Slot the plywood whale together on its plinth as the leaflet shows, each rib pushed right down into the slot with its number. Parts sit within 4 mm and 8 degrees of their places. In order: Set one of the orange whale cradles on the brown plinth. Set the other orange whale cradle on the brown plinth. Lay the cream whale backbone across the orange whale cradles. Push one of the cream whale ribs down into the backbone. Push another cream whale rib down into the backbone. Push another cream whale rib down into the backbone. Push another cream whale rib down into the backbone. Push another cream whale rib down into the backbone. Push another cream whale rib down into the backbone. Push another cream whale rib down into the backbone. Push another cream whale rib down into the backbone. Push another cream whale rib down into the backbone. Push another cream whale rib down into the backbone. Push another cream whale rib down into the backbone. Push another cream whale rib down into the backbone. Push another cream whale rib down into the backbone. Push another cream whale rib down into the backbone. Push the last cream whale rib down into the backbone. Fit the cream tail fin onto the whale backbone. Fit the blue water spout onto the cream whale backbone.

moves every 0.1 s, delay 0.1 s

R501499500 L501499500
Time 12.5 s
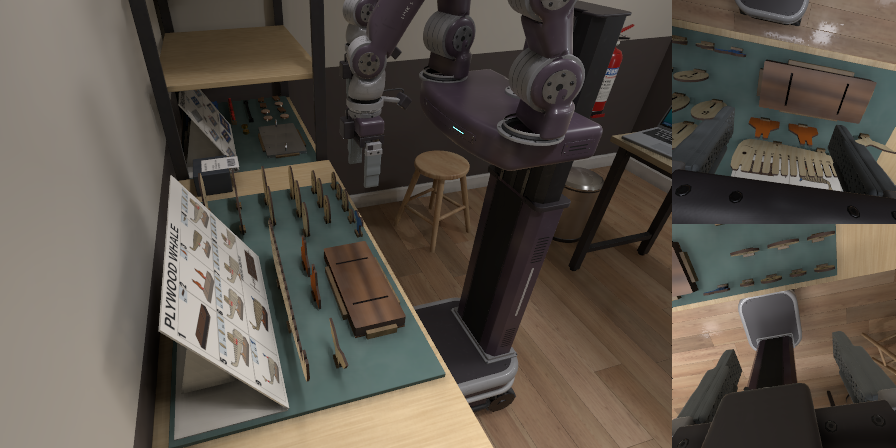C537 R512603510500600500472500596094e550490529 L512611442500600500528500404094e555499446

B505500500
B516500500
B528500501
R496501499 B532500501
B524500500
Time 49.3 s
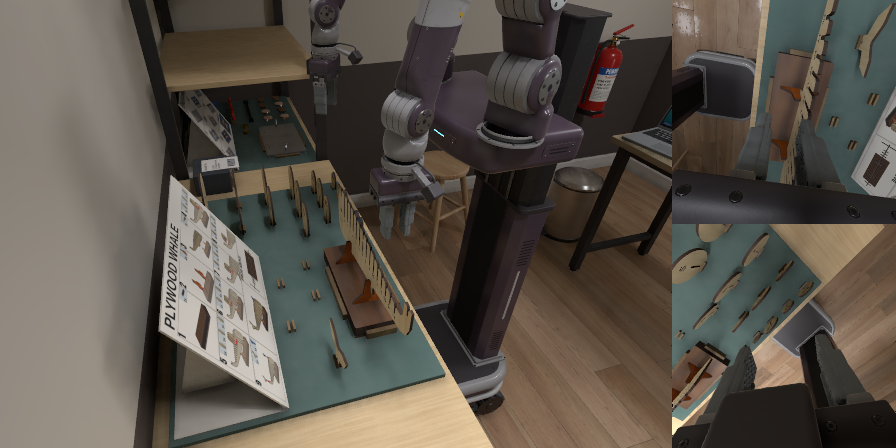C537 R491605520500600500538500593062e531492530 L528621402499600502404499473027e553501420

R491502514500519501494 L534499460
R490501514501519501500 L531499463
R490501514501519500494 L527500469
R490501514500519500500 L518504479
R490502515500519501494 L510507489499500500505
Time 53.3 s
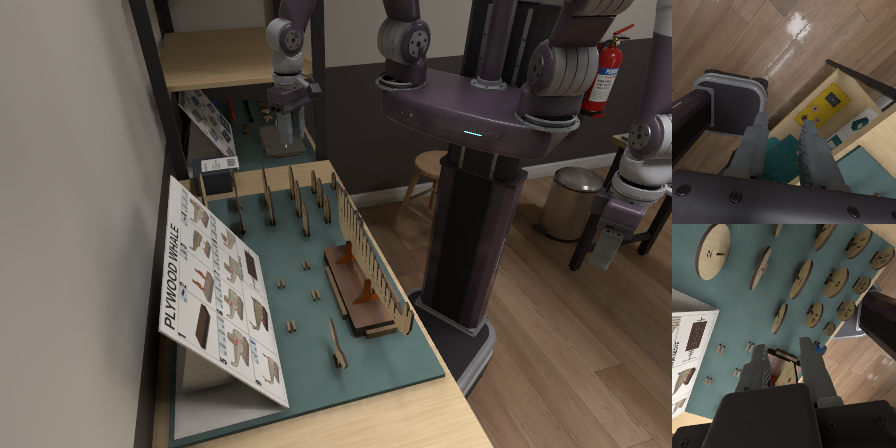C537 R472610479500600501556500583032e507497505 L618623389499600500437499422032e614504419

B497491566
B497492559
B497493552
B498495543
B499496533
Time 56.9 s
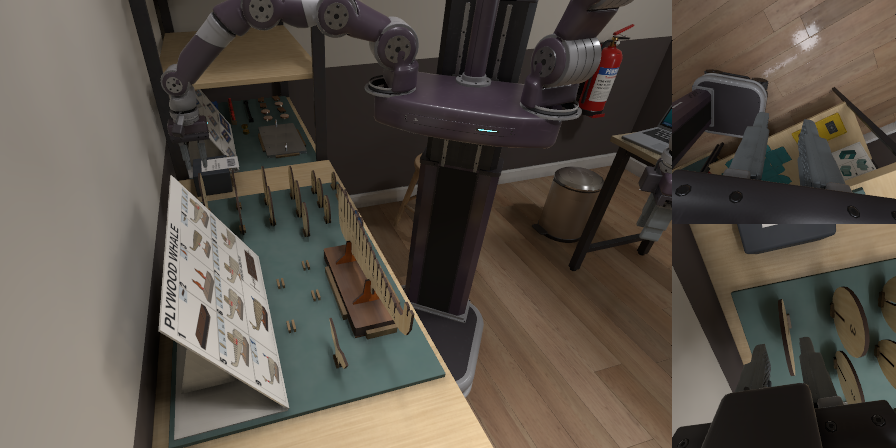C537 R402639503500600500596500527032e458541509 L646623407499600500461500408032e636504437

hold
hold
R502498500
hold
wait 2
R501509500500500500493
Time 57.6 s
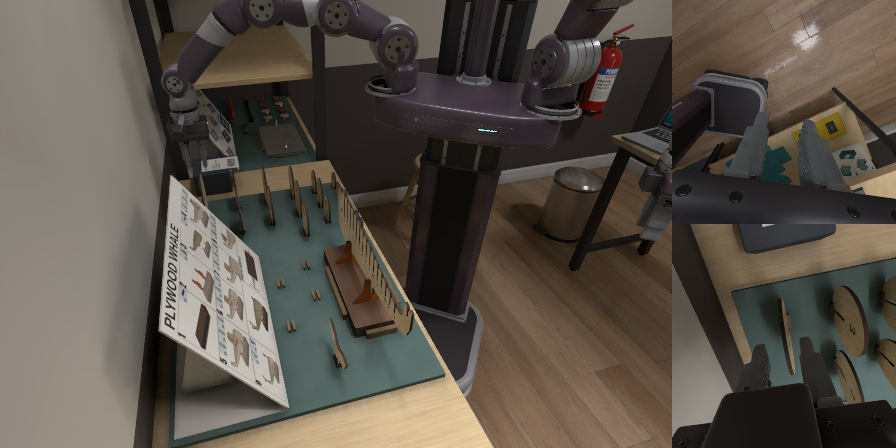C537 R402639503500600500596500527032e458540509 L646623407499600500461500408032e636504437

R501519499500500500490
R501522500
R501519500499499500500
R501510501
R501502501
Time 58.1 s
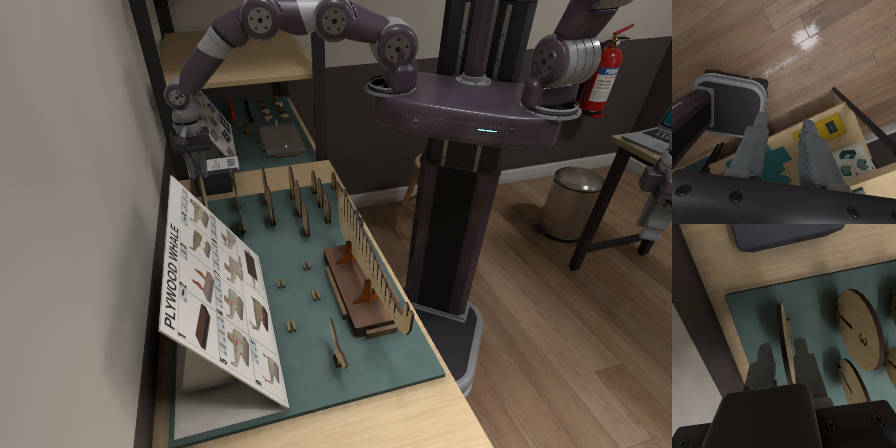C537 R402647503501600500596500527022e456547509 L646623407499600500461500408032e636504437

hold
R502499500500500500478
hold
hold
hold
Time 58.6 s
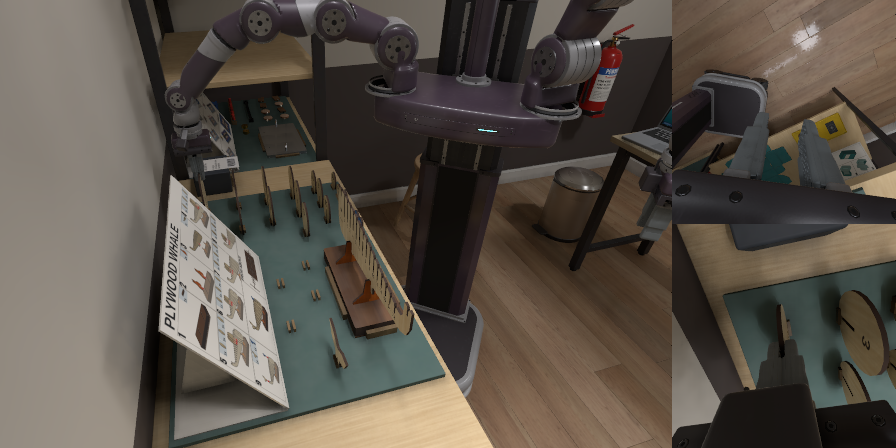C537 R402648503500600500596500528004e456548509 L646623407499600500461500408032e636504437

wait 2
R501494501
R501488501
R501480501
R502474501
R502474501
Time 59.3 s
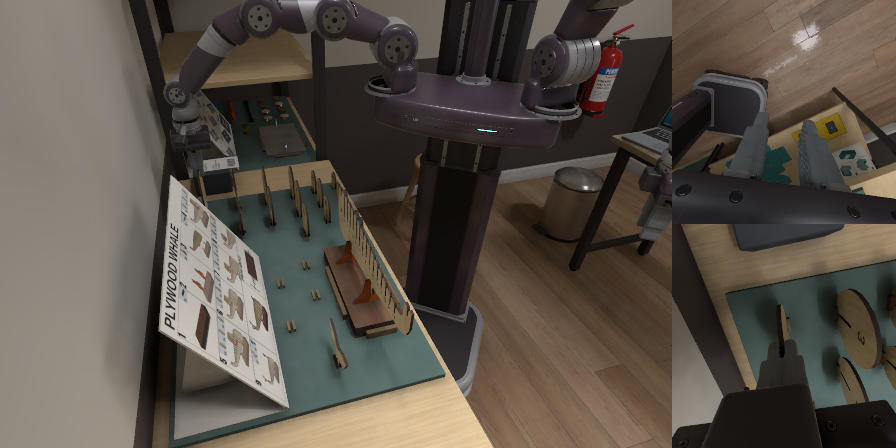C537 R402644503500600499596500528004e457544509 L646623407499600500461500408032e636504437

R502478501
R502486501
hold
hold
hold
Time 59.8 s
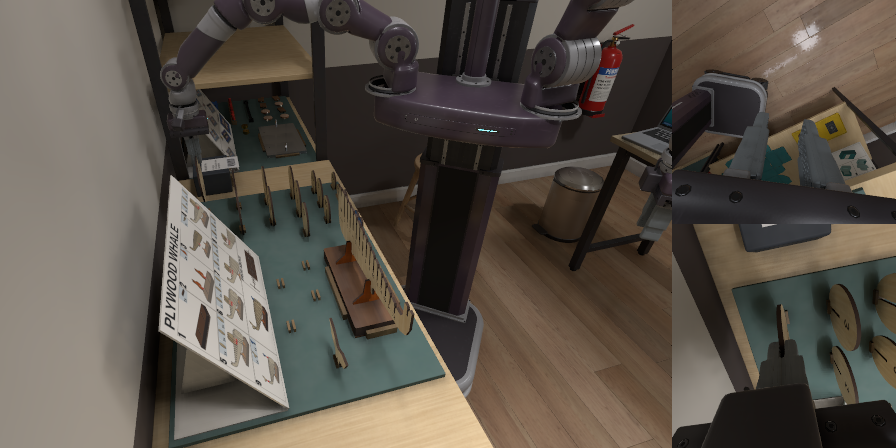C537 R403635503500600499596500528004e459538509 L646623407499600500461500408032e636504437

R506492497500497500500
R512485493500493500500
R520475489500489500500
R527468485500485500500
R531464484500482500500
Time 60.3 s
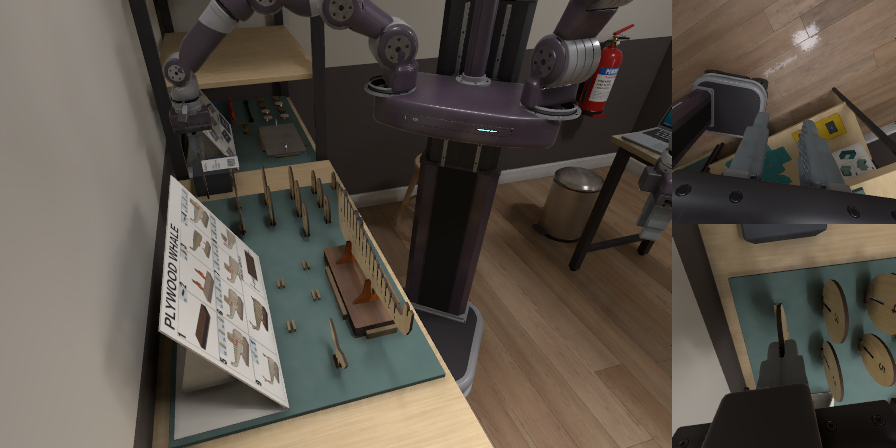C537 R407630500500600500593500537004e462531507 L646623407499600500461500408032e636504437

R533464483500481499500
R535467481500481499500
R538471479500481499500
R539477478500481499500
R541482477500481499500
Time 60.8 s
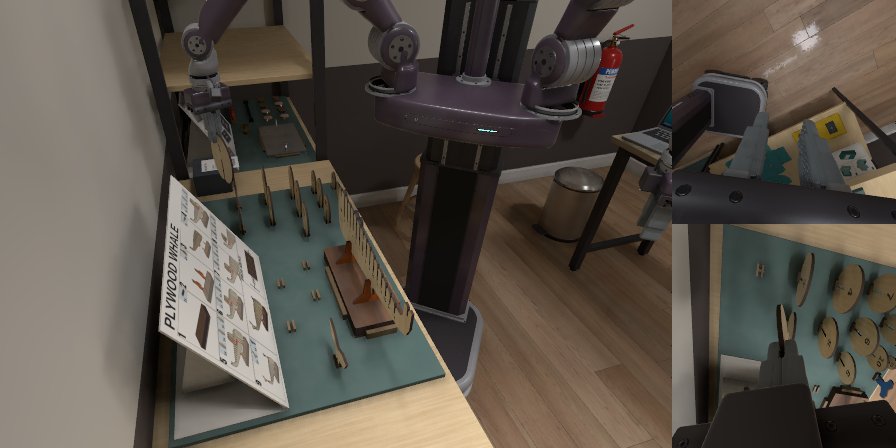C537 R424613490499600500575501566004e477511503 L646623407499600500461500408032e636504437

R543486476500481499500
R544488477500482498500
R545490476500481498500
R545490476499481499500
R546490476499481499500
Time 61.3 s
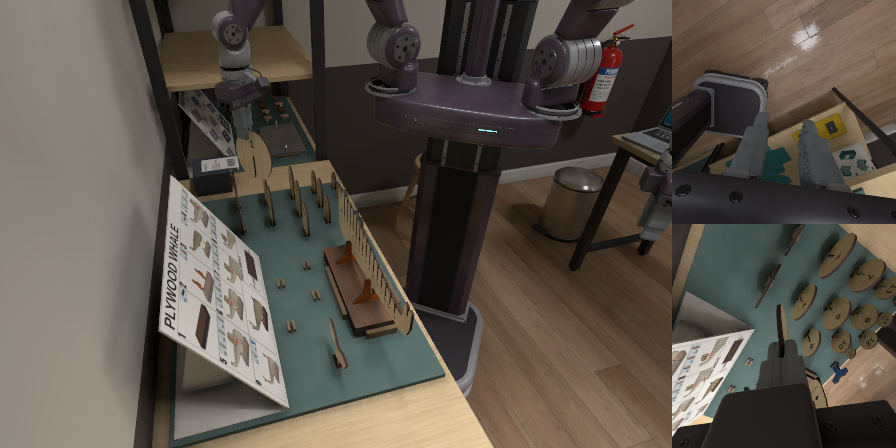C537 R446606477499600501548500588004e492500498 L646623407499600500461500408032e636504437

R546490476500481499500
R545490476500481499500
R544490475500481499500
R545490475499481499500
R545490476499481498500
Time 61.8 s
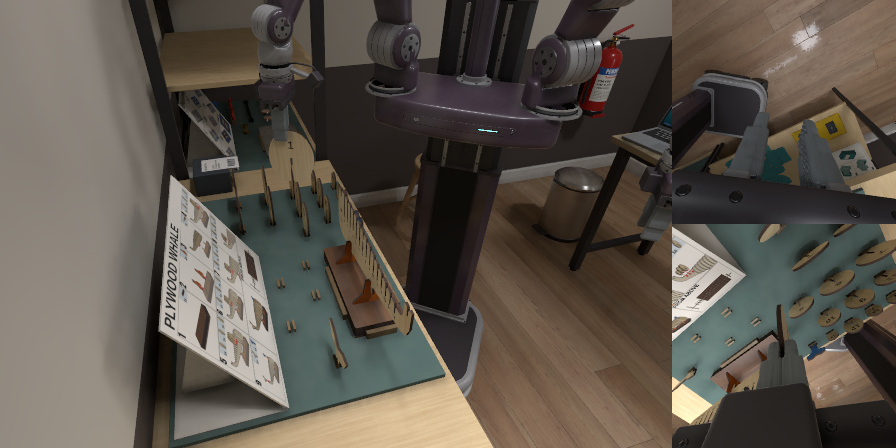C537 R470601464499600501515499599004e508494495 L646623407499600500461500408032e636504437

R545489477500481498500
R544488477500481499500
R541490479499483499500
R535495482499486498500
R522502488500490499500
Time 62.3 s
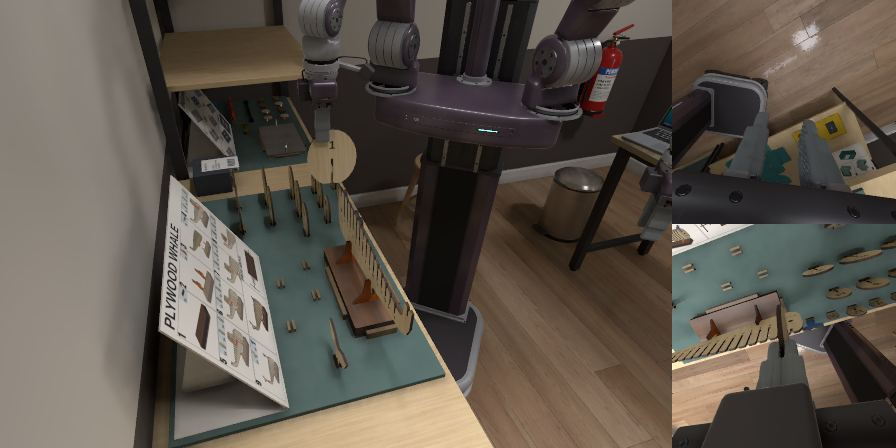C537 R493595451499600501482499598004e520490494 L646623407499600500461500408032e636504437

R510508494500495499500
R503507499
R500502501
hold
hold
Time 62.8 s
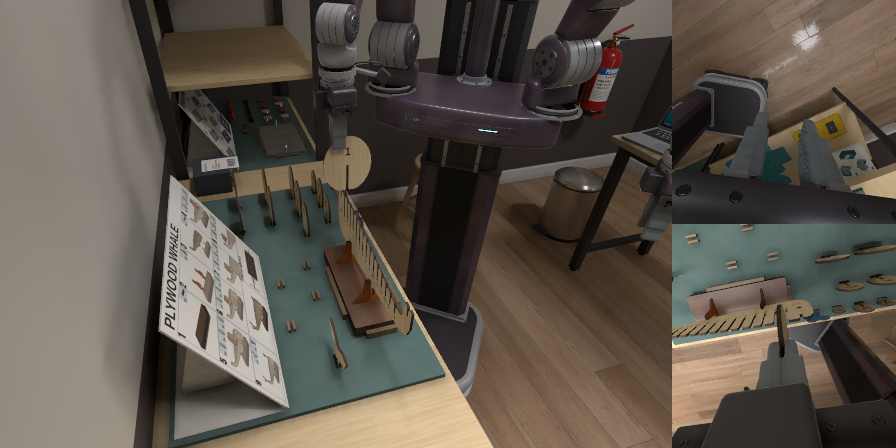C537 R499598448500600501473500596004e521491492 L646623407499600500461500408032e636504437

hold
hold
R499500501
R499500502
hold
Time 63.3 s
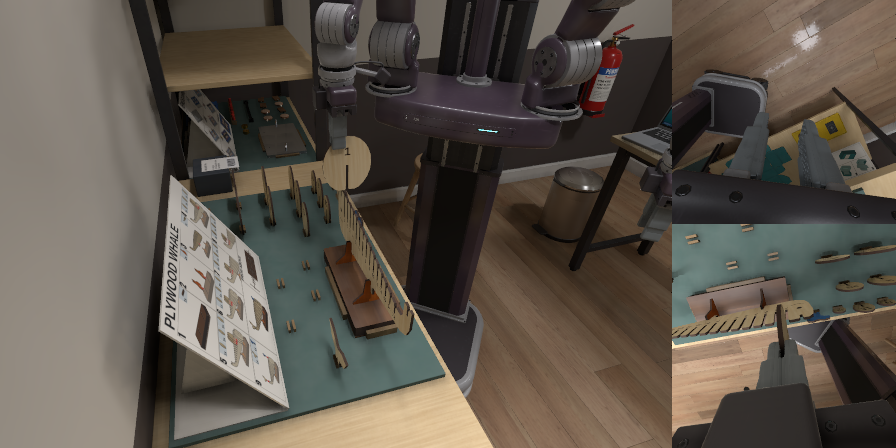C537 R499598448500600500473500596004e521491492 L646623407499600500461500408032e636504437

hold
hold
R499504502500500500509
R498508503
R498509503
R499508502499500500509
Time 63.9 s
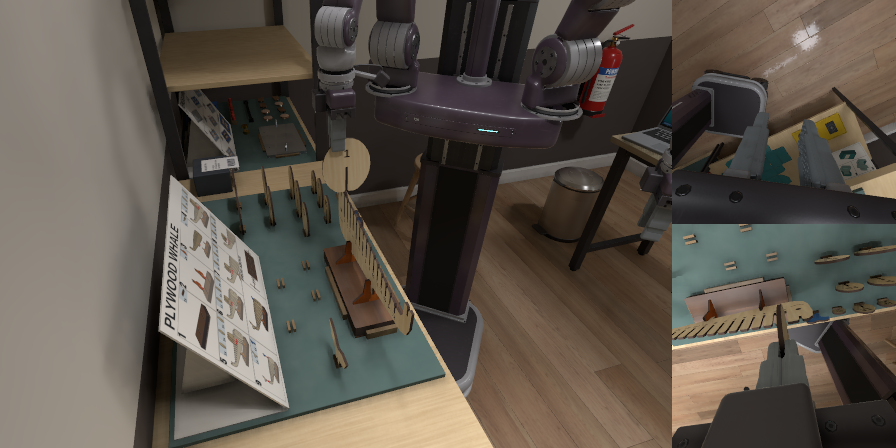C537 R499600448500600501473499596004e520492491 L646623407499600500461500408032e636504437

R500511502
R500515502
R499520502
R499525502
R499527501
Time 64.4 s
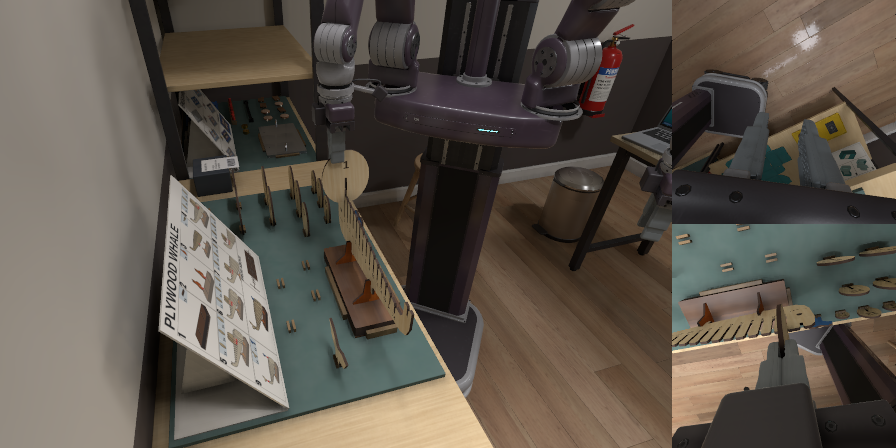C537 R498607449500600500473500596005e517495486 L646623407499600500461499408032e636504437

R499528500
R500529501e489516479
R501529502e489517479
R500529502e490519481
R500528503e491520483
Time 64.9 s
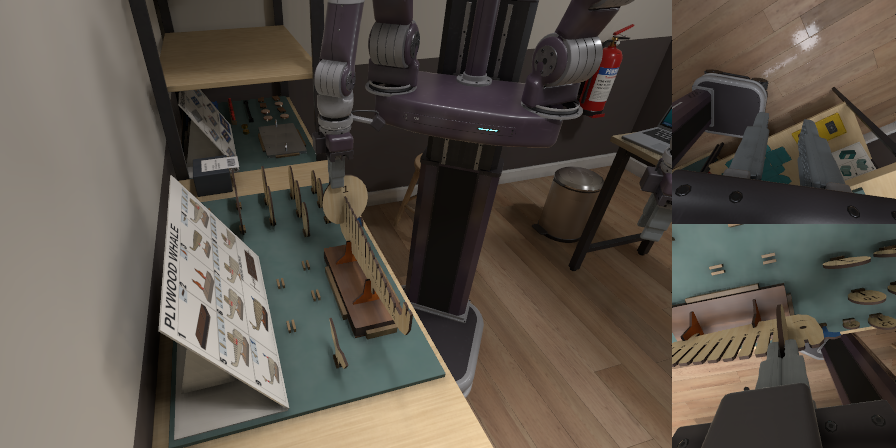C537 R498623448500600500473500596005e512503476 L646623407499600500461499408032e636503436

R500522502e494515487
R500514502e496511491
R500506502e499505495
hold
R500500501
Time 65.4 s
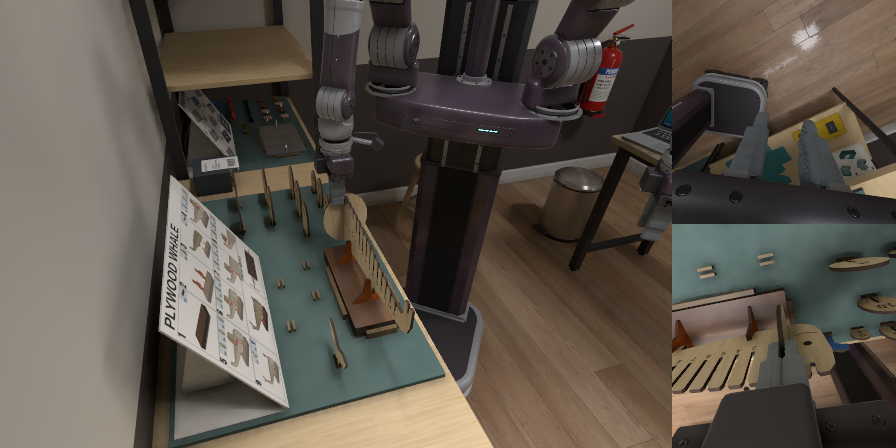C537 R498633449500600500473500596005e509510469 L646623407499600500461500408032e636504437

hold
hold
R499500502500500500514
R500500502500500500507
hold
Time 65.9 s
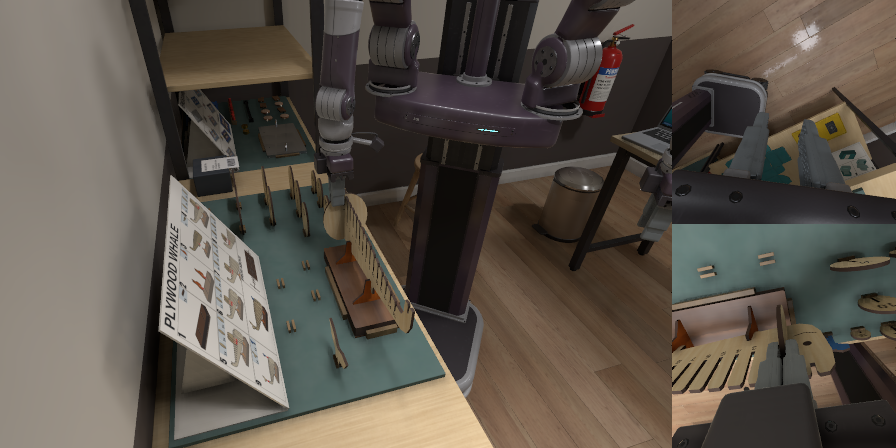C537 R498634449500600500473500596018e509510469 L646623407499600500461500408032e636504436

R500499501
R500498501
R499492501
R499486500
R500479500
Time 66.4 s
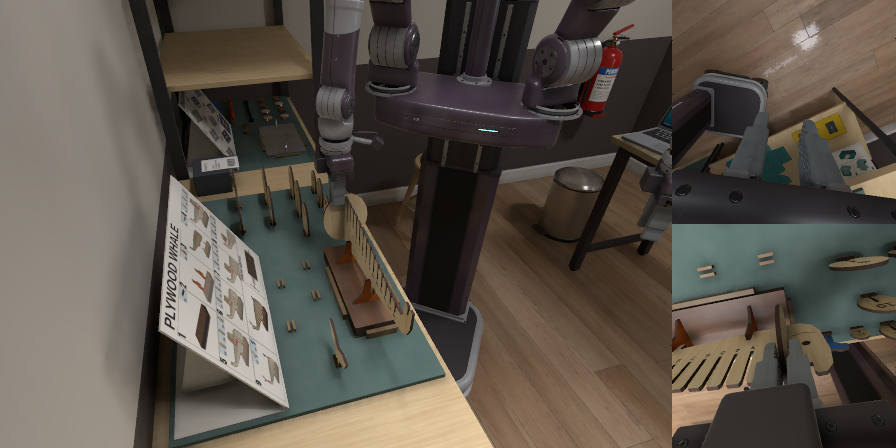C537 R498632449500600500473500596012e509509470 L646623407499600500461500408032e636504436

R501475501500501500504
R499478502501505500500
R494484503501510500500
R485493508500514500500
R478499512500517500500
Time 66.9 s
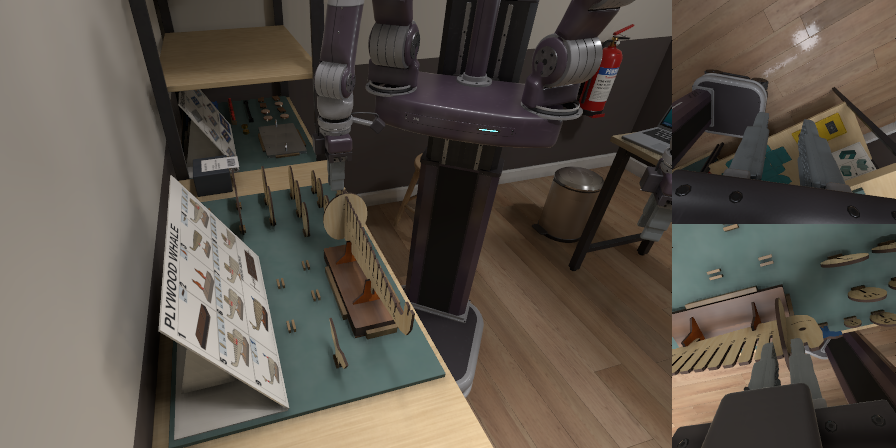C537 R498622449500600500480500598016e512502476 L646623407499600500461500408032e636504436

R473503515500519500500
R471505516500519500506
R471506516500518501500
R471506516500518501500
R471506516500519501500
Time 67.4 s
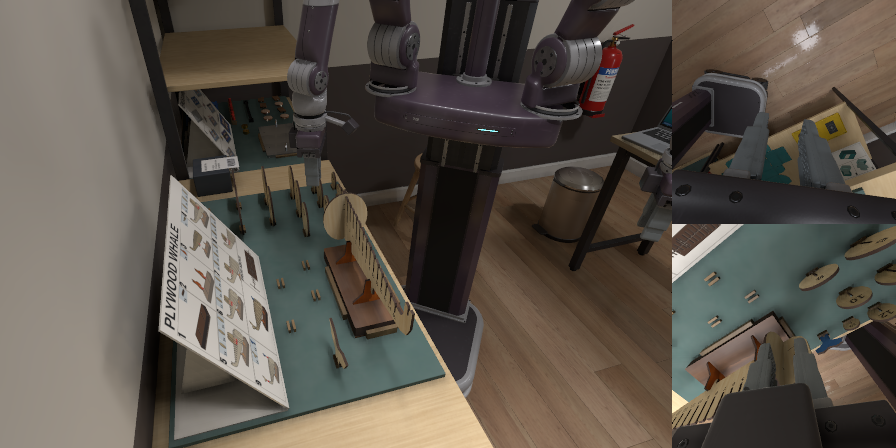C537 R484623456501600500513500599022e503504480 L646623407499600500461500408032e636504436

R471507516500519501500
R470507516500518501500
R470506517500518501505
R471506517500519501500
R471506517500519500500
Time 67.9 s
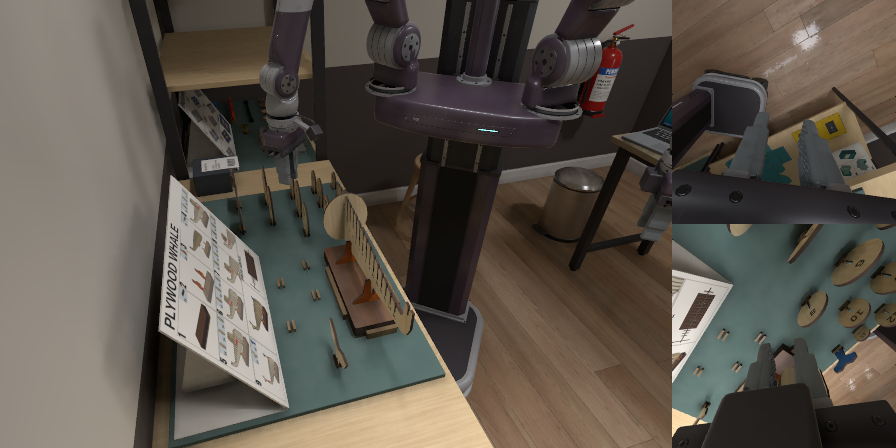C537 R468627464500600500546500589026e493508484 L646623407499600500461500408032e636504436

R470506516500519500500
R471505515501519501500
R472505515501518501500
R472505515500518501505
R471505515500519501500
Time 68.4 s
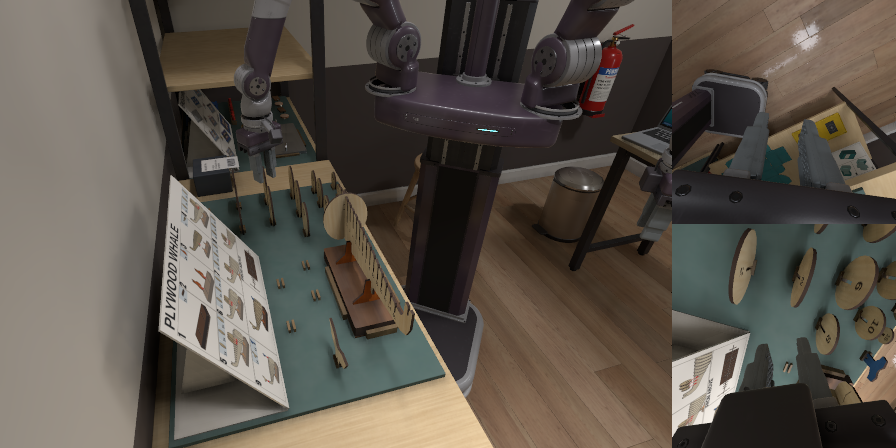C537 R453630472501600500573499568027e483513489 L646623407499600500461500408032e636504436

R471506516500519501500
R471506517500518501500
R472506516500518501500
R477506513500516501500
R482508510500513501500
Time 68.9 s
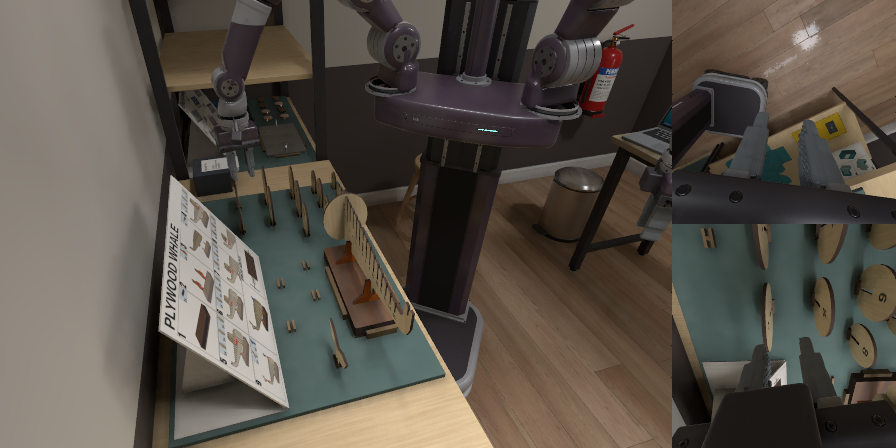C537 R438633480500600499592500540032e474519494 L646623407499600500461500408032e636504436

R489511506500507501500
R494513503
R498509502
hold
hold
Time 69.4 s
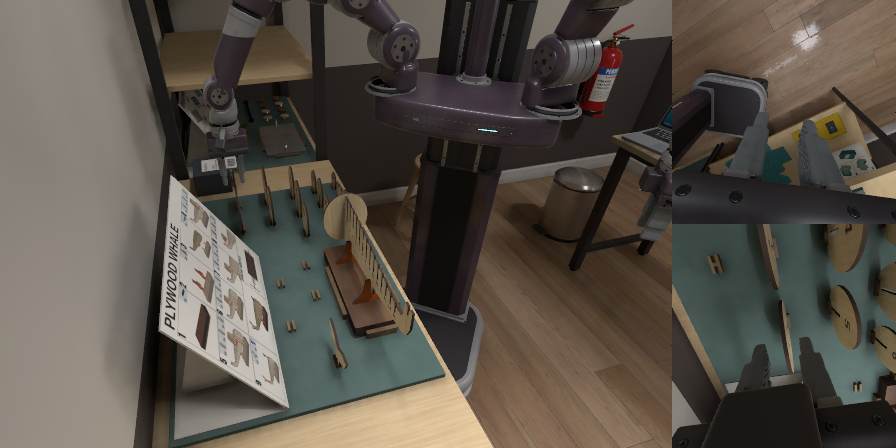C537 R432639483500600500596500528032e470525496 L646623407499600500461500408032e636504436

R501499501500501500500
hold
hold
R501499500
hold
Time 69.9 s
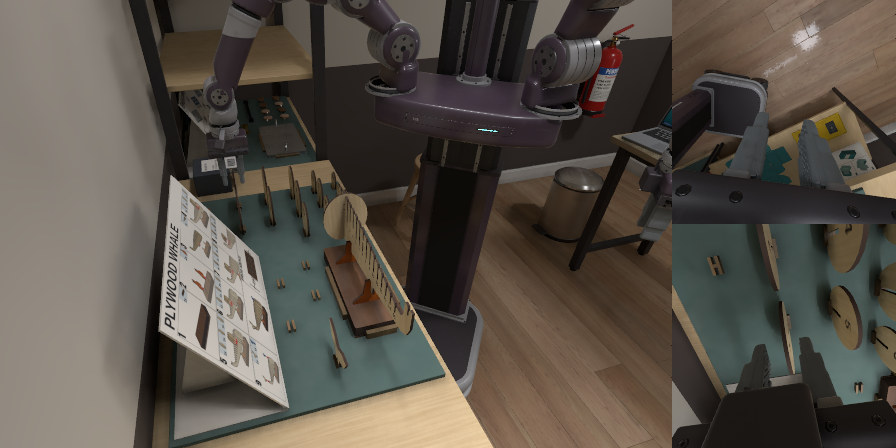C537 R432639483500600500596500527032e470525496 L646623407499600500461500408032e636504436

hold
R502498500
hold
hold
hold
R501510501500500500494
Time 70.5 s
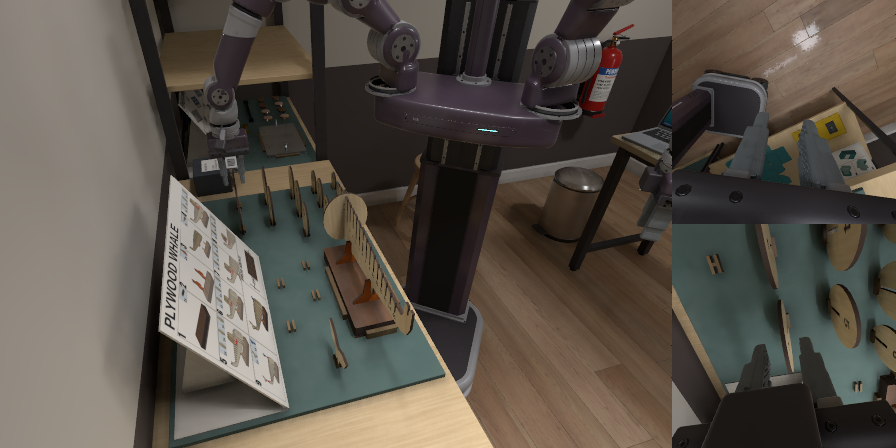C537 R432639482500600500596500527032e470525495 L646623407499600500461500408032e636504436

R501520501500499500490
R501523500
R501519500500500500500
R501511501
R501503501
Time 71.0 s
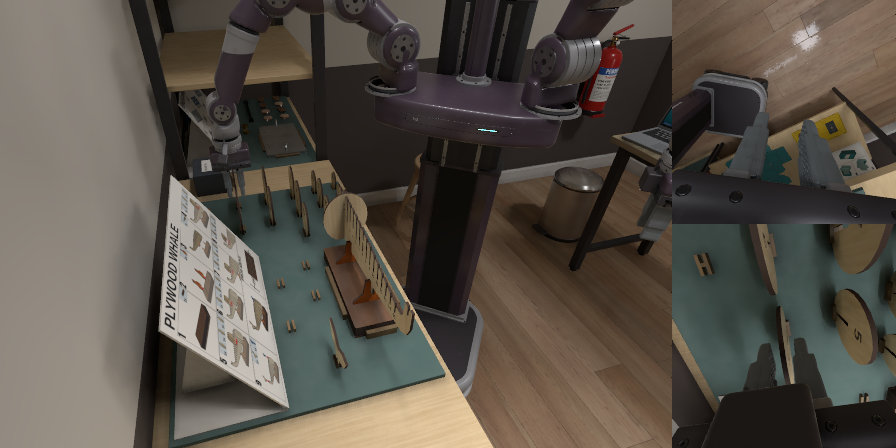C537 R432649482501600500596499528022e467532494 L646623407499600500461500408032e636504436

hold
R501498501500500500478
hold
hold
hold
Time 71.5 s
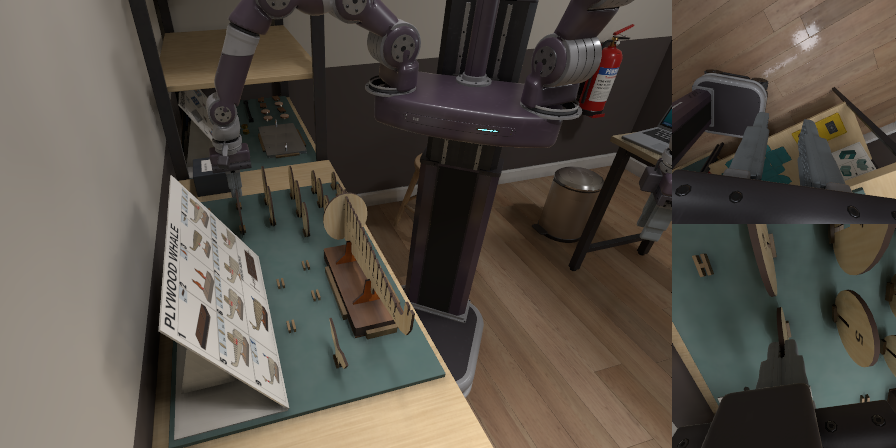C537 R432649482500600500596500528004e467532494 L646623407499600500461500408032e636504436

hold
hold
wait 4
R501495501
R501489501
R501480501
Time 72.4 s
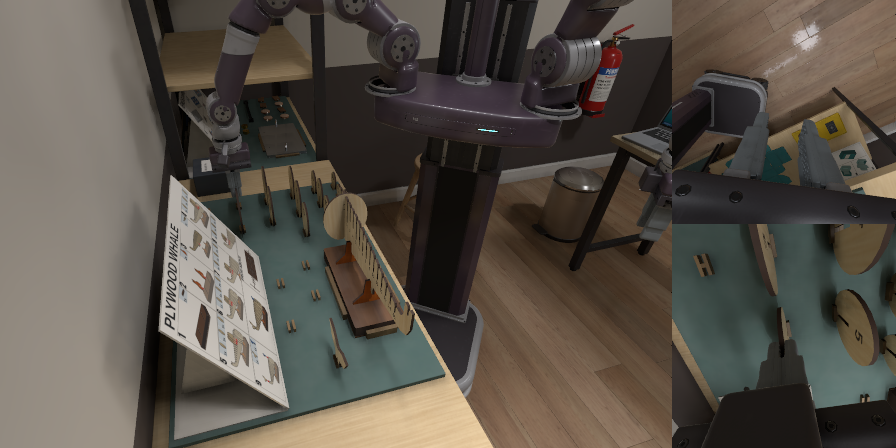C537 R432648482500600500596500528004e467532494 L646623407499600500461500408032e636504436

R502475500
R502475500
R501479500
R500488501
R500496501
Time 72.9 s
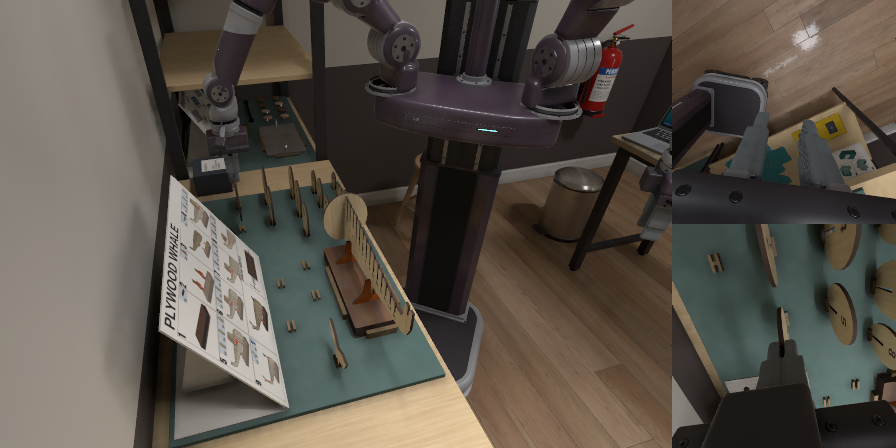C537 R433637482500600500596500528004e471523495 L646623407499600500461500408032e636504436

hold
hold
R506495498500497501500
R512490495500493501500
R520484491500487500500
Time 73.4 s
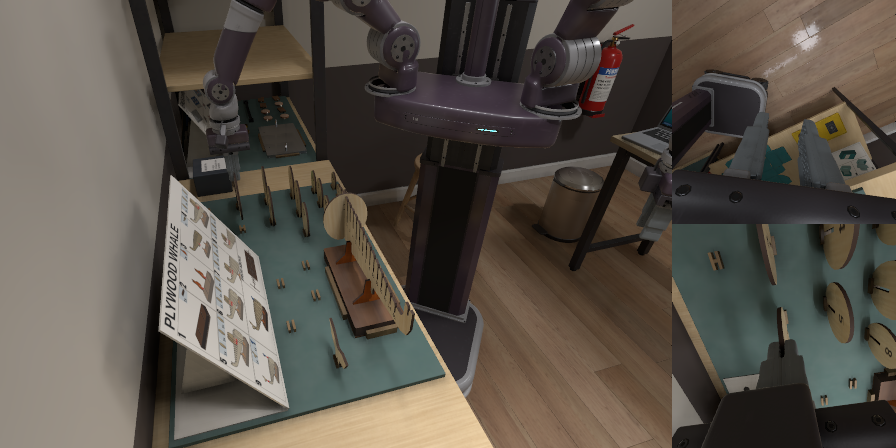C537 R434635481499600500595501531004e472522495 L646623407499600500461500408032e636504436

R526481487500484499500
R528479485500482499500
R528479485500481499500
R529479485500480499500
R529479485500480499500
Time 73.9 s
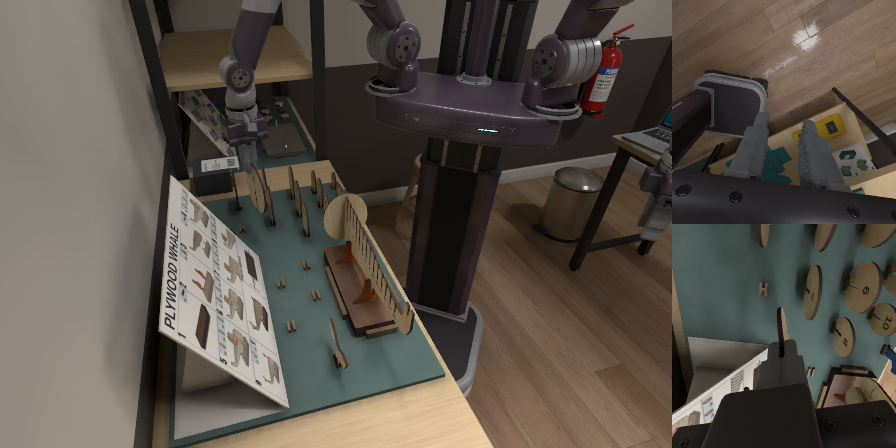C537 R447625474500600500581500559004e482512492 L646623407499600500461500408032e636504436

R529478485500481499500
R529478485500480499500
R529478485500480499500
R528478485499481499500
R529478485499481499500
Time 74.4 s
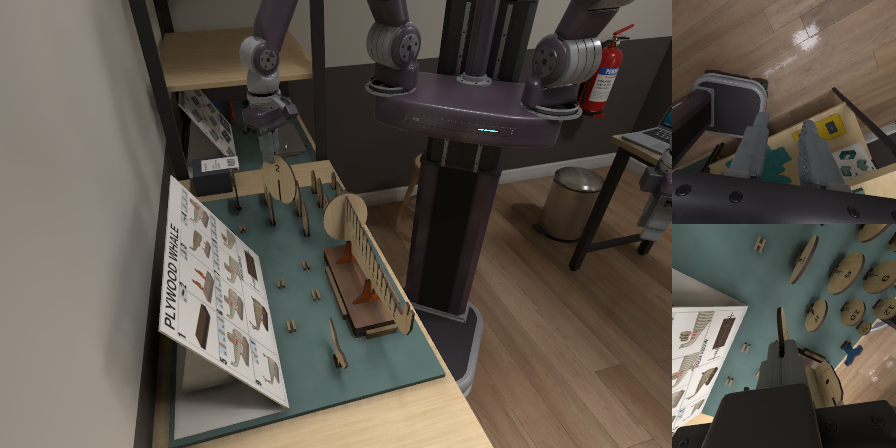C537 R462614465499600501555500584004e495502490 L646623407499600500461500408032e636504436

R530477485500480499500
R530478484500480500500
R529479485500481499500
R529479485500481499500
R529479484500480499500
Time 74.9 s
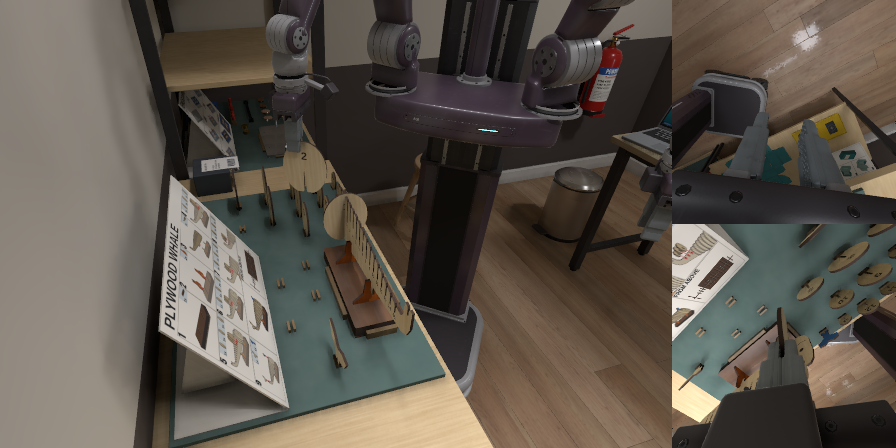C537 R477603457499600500522500597004e508495491 L646623407499600500461500408032e636504436

R530482483500480499500
R530486484500481499500
R530490484500482499500
R529494485500482499500
R524497488499485499500
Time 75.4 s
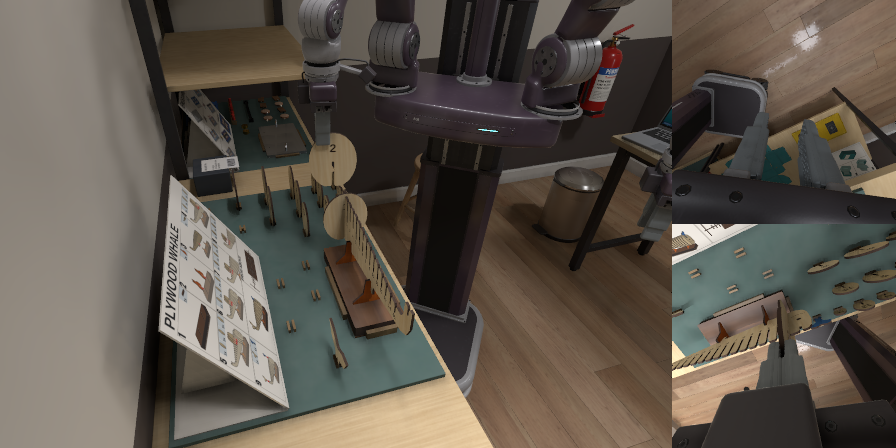C537 R493596447499600501487499599004e518491492 L646623407499600500461500408032e636504436

R518501491499489499500
R511507494500493499500
R506510497500496499500
R503507499
hold
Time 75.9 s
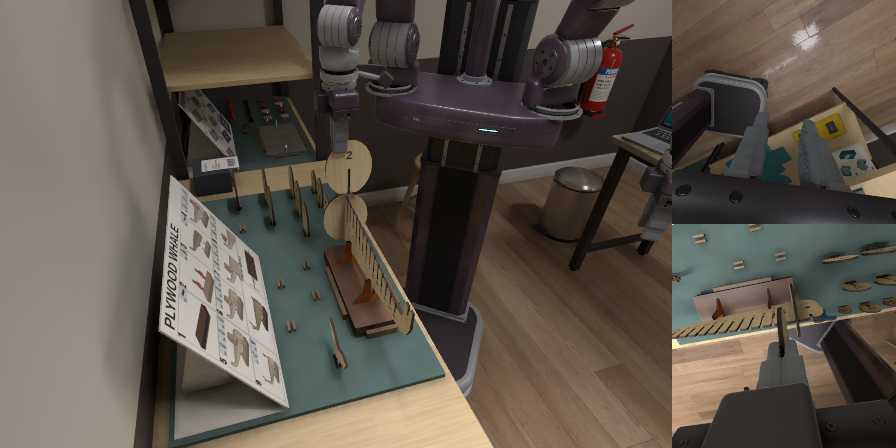C537 R500598443500600500472499596004e520492488 L646623407499600500461500408032e636504436

R500500502
hold
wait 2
R499499501
R498499502
hold
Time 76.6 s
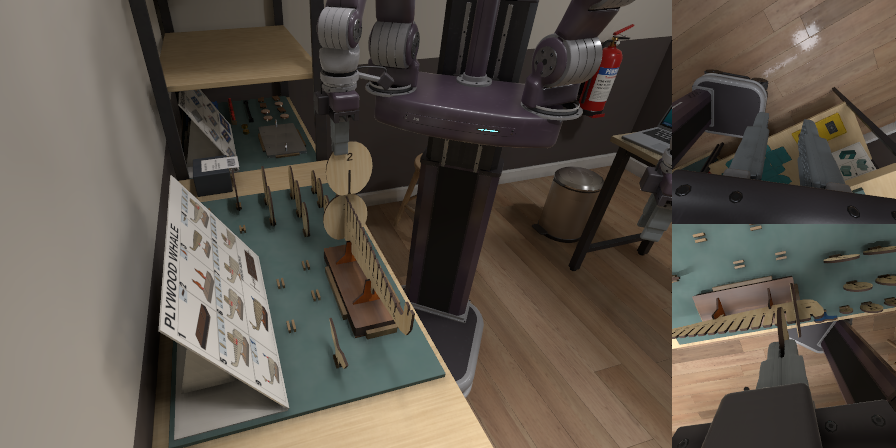C537 R500599443500600500472500596004e520492488 L646623407499600500461500408032e636504436

hold
hold
R501507501500500500509
R501514500
R500517500
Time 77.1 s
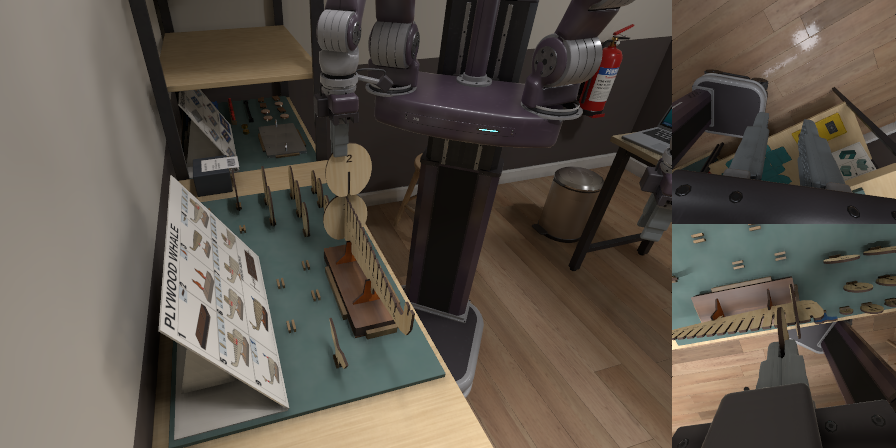C537 R500601443500600500472500596004e520493487 L646623407499600500461499408032e636504436

R499517500499500500509
R500521501
R500526502
R501529501
R501528501
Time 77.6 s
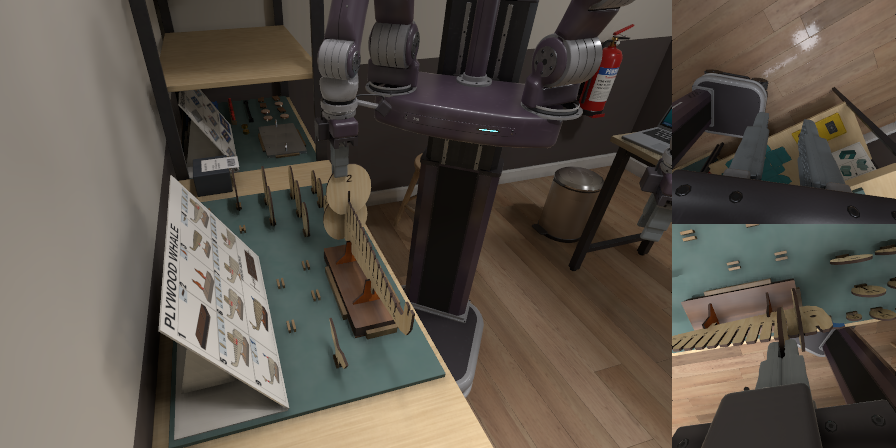C537 R500613443500600500472500596005e517498480 L646623407499600500461499408032e636504436

R500528501
R500528501
R500528501
R500526501
R500520502
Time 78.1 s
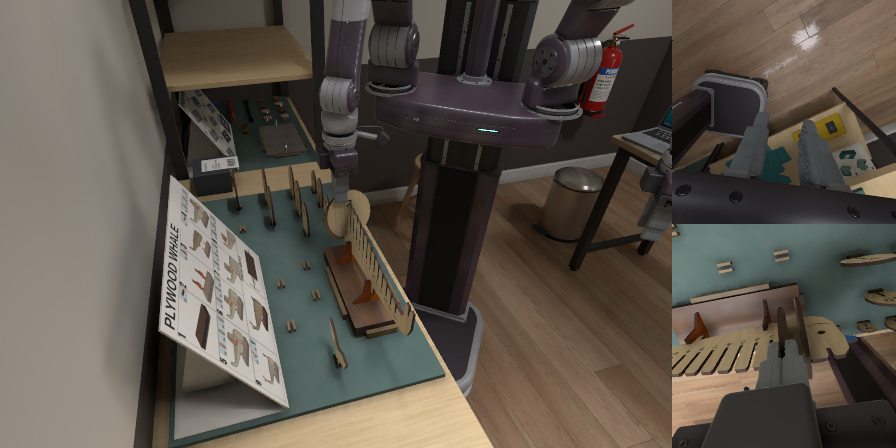C537 R500629443500600500472500596005e513507471 L646623407499600500461499408032e636504436

R500514502
hold
R500501501
hold
hold
R500500501500500500514
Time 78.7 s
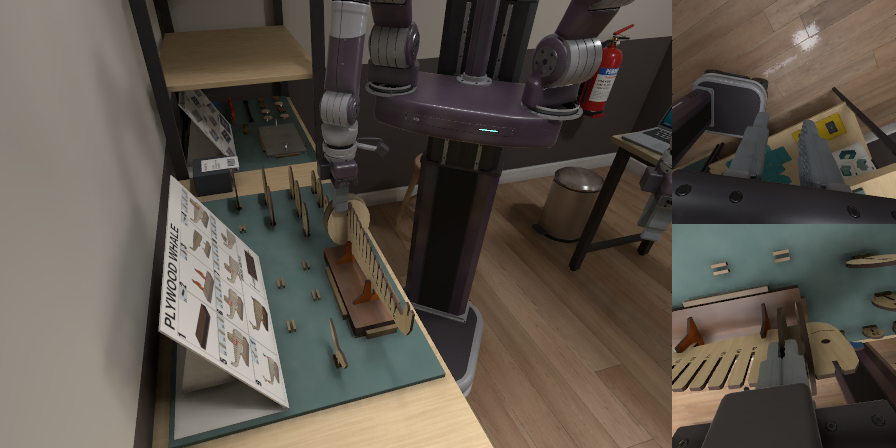C537 R500634443500600500472500596005e511512467 L646623407499600500461499408032e636504436

R500500501500500500507
hold
hold
R500495502
R500489502
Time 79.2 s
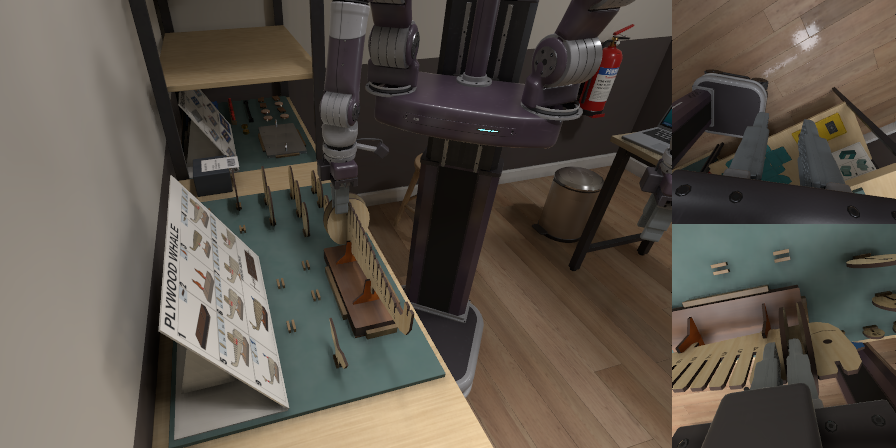C537 R500634443500600500472500596012e511512467 L646623407499600500461500408032e636504436

R500482501
R500477502
R498477504500503500504
R495480505500508500500
R487487511501512500500
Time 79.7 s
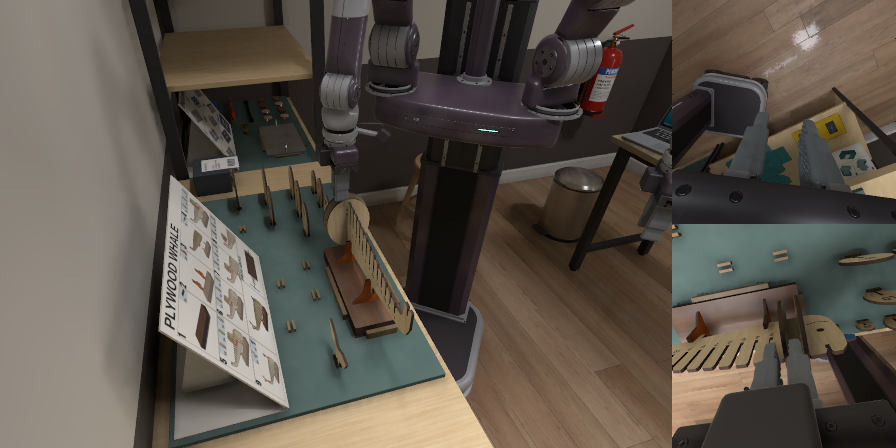C537 R500625443500600499474500596016e513505473 L646623407499600500461500408032e636504436

R477496519501515500500
R469503525500517500500
R466506528500518500500
R466506530500518500505
R467506531500519501500
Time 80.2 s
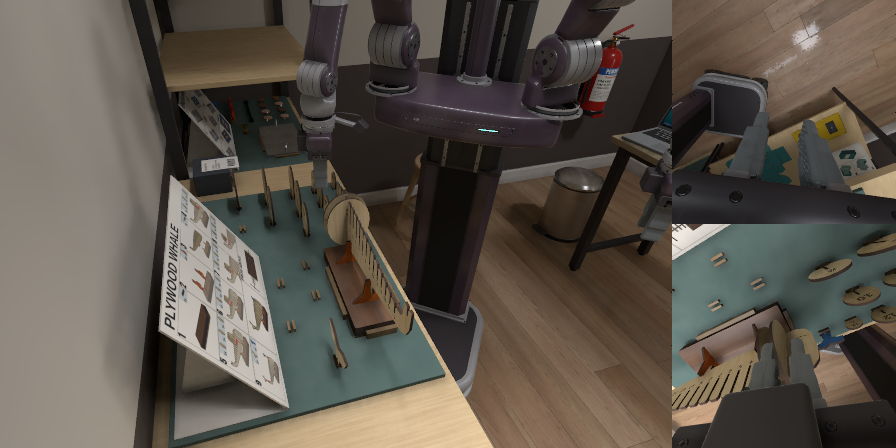C537 R488623453500600500501500600016e506504479 L646623407499600500461500408032e636504436

R468506532500519501500
R467506532501519501500
R467506531501519501500
R466505531500519501500
R466505531500519501503
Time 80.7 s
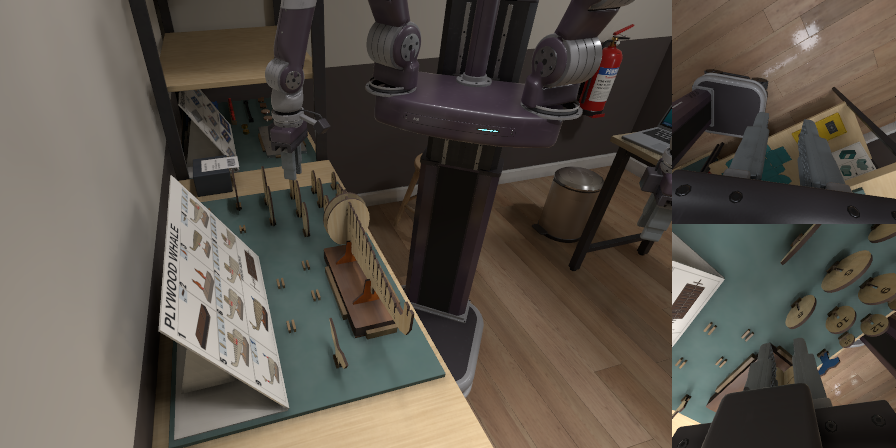C537 R470626469500600500536500593021e494506487 L646623407499600500461500408032e636504436

R467505530501519501500
R468505530501518501500
R467506530501518501500
R466507530500519501503
R466507531500519501500
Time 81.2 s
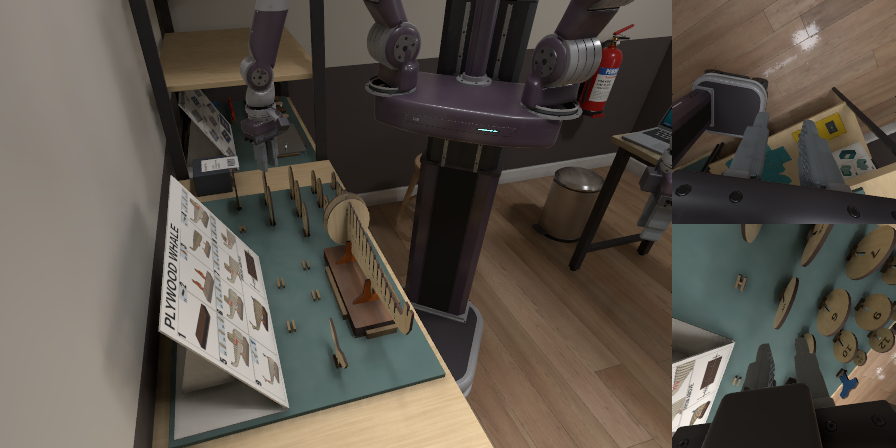C537 R453629484500600500565500576024e483510497 L646623407499600500461499408032e636504436

R465507531501519501500
R465507530501519501500
R466507530501519501504
R466506531500519501500
R470506528500518501500
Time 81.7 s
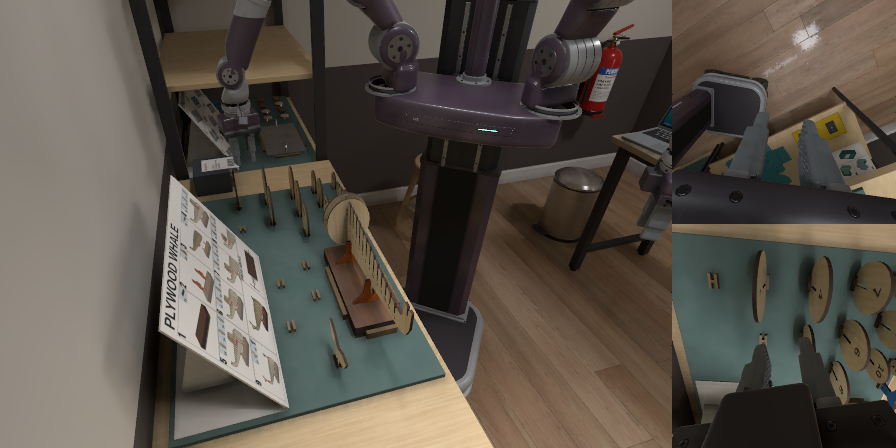C537 R435633500500600500587500549031e473518507 L646623407499600500461500408032e636504436

R475506523501515501500
R483510517501510501500
R491514509500505501500
R497513504500502501504
hold
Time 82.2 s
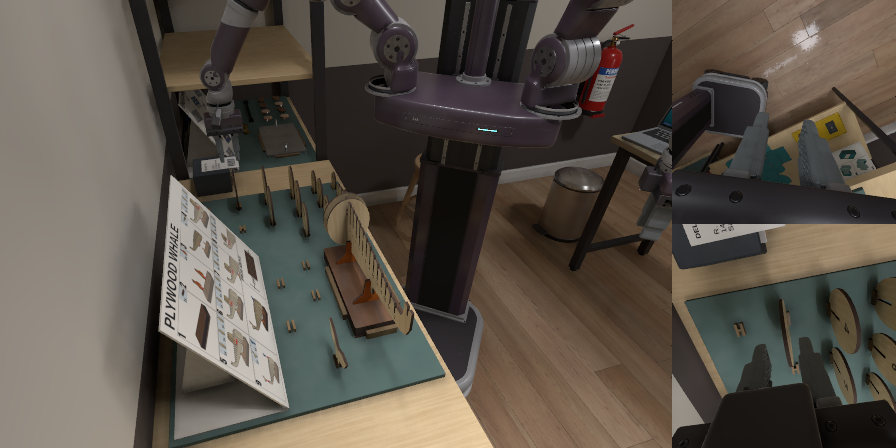C537 R423638510500600499596500527031e466526513 L646623407499600500461499408032e636504436

R501501501500500501497
R501499500
hold
hold
hold
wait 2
